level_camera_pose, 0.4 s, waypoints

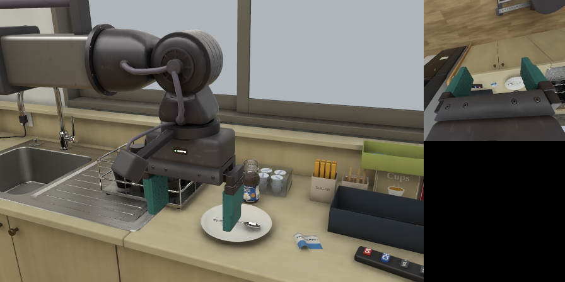R -27 231 411, 0 100 0, -92 0 40, 94. Camera 565, -1 33 95, 100 2 0
R493558353500600500408500540094

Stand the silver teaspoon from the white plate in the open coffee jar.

R493563353
